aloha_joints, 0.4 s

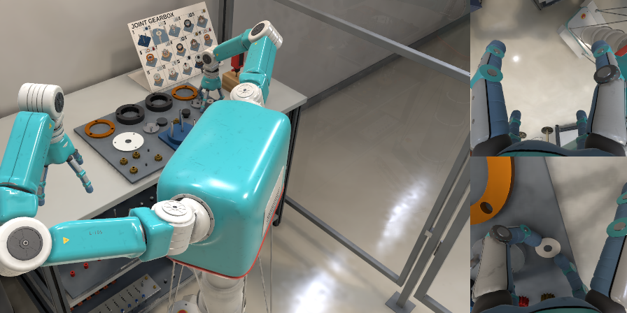R joints 83 105 -120 87 -66 54 -13, 313 -663 864, 0 0 -100, -100 3 0, 27, tips 0 -21 112, 96 0 108, 0 20 112, -93 0 111. L joints 98 76 -46 115 -54 115 -16, 321 270 1206, 0 0 -100, 0 -100 0, 126, tips 0 73 123, 73 0 123, 0 -73 123, -73 0 123. Torso joints 430. Base. Camera -265 888 1947, 21 -74 -64, -94 -33 6
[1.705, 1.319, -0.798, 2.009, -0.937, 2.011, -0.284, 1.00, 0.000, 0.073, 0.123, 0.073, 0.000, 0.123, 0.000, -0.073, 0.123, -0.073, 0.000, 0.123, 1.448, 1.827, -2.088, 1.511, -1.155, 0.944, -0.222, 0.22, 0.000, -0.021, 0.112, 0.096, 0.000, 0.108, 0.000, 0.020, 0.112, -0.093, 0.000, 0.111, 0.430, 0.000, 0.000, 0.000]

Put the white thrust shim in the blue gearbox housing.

[1.705, 1.319, -0.798, 2.009, -0.937, 2.011, -0.284, 1.00, 0.000, 0.073, 0.123, 0.073, 0.000, 0.123, 0.000, -0.073, 0.123, -0.073, 0.000, 0.123, 1.452, 1.830, -2.084, 1.511, -1.158, 0.952, -0.221, 0.09, 0.000, -0.017, 0.109, 0.091, 0.000, 0.112, 0.000, 0.014, 0.109, -0.090, 0.000, 0.113, 0.430, 0.000, 0.000, 0.000]
